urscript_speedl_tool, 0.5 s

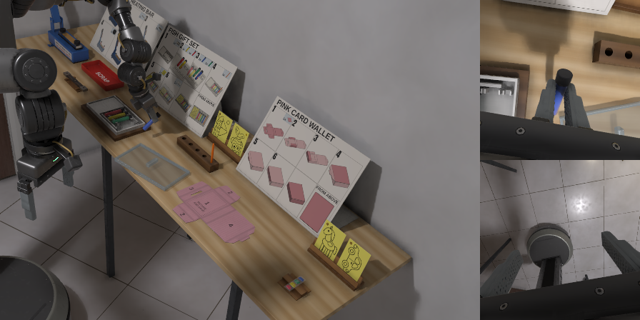R -304 795 876, 0 100 0, -39 0 -92, 110. L -188 1135 1724, 35 92 17, 55 -6 -83, 14. Base. Camera 1226, 7 60 80, 99 -11 0

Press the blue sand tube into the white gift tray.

speedl(in_tool([0.000, 0.000, 0.000, 0.00, 0.00, 0.00]), a=5) # right
rq_move(0) # right
speedl(in_tool([-0.056, -0.106, -0.002, 0.08, -0.69, -0.10]), a=5) # left
rq_move(255) # left
set_base([0.000, 0.000, 0.000])
